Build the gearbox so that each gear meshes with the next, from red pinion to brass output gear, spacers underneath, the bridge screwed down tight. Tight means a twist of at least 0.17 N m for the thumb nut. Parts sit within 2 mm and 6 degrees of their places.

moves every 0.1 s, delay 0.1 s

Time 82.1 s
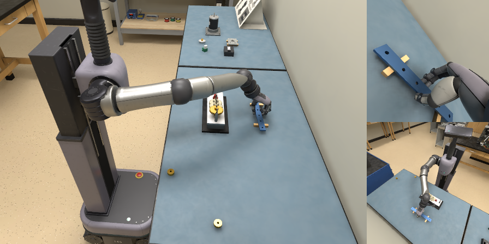C542 R584692476500600500600500493019t512518604i520550606m506551605r492534554e498637436

Ri499489496r500500498
Rr500500498
hold
Rr500500498
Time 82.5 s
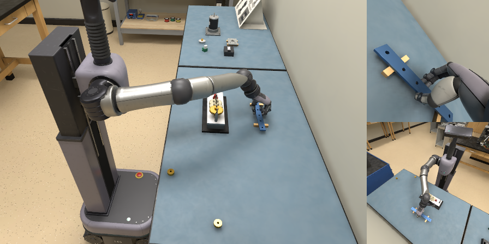C542 R584692476500600500600500493019t512519605i521550606m505551605r492534551e498637436

hold
Rr500500498
hold
R499498500
Rt503519495r500501499
hold
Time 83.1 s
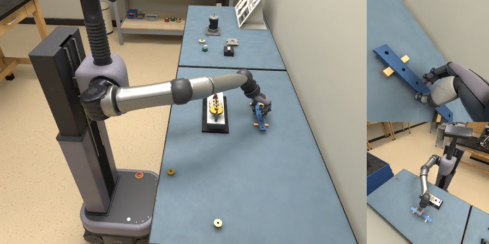C542 R584692476500600500600500493019t512519605i521550606m505551605r492534548e498637436

hold
R498489501
R497480501r499501499
R488473501
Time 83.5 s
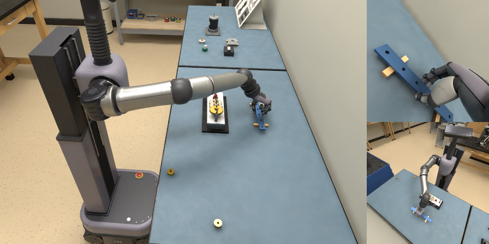C542 R584691476500600500600500493019t513519605i521550606m505550605r492535548e498637436

R477470501500501500500
R461469502
R448470503500502500500
R439471504
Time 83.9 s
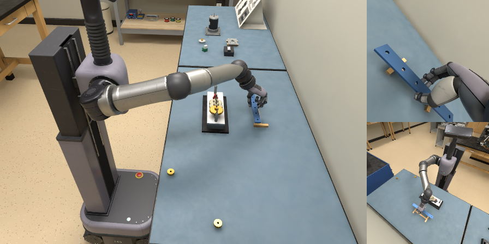C542 R578682476500600500600500492019t513519605i521550606m505550605r491536547e496628430

R435471504
R434471505500501500500
R435471505
R440475504499502501500
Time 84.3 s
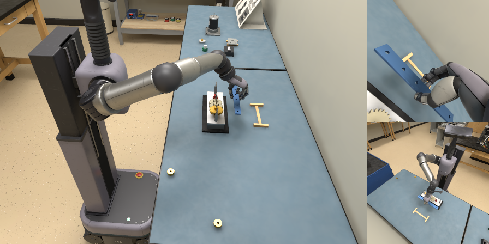C542 R555672478501600500600499491019t513519605i521550606m505550605r491536547e488614420

R449480503
R463490503
R477499502
R488503501
